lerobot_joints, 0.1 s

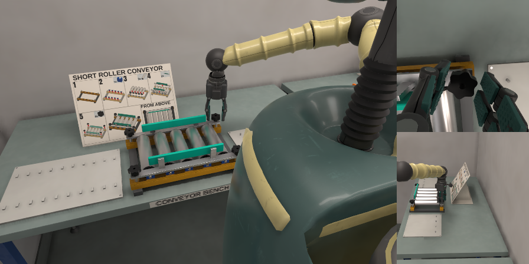R joints 110 33 66 104 -77 -73 -92, 729 -70 100, 1 0 -100, -38 -92 0, 48. Torso joints 603. Base. Camera -157 282 659, 79 -24 -56, -31 -95 -2
{"j1.pos": 109.5, "j2.pos": 32.9, "j3.pos": 65.6, "j4.pos": 103.8, "j5.pos": -77.1, "j6.pos": -73.3, "j7.pos": -91.9, "grip.pos": 43, "t1.pos": 602.8, "forward.pos": 0.0, "left.pos": 0.0, "turn_left.pos": 0.0}

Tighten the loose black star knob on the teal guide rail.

{"j1.pos": 108.2, "j2.pos": 33.4, "j3.pos": 67.4, "j4.pos": 103.8, "j5.pos": -78.0, "j6.pos": -74.6, "j7.pos": -117.7, "grip.pos": 43, "t1.pos": 602.8, "forward.pos": 0.0, "left.pos": 0.0, "turn_left.pos": 0.0}
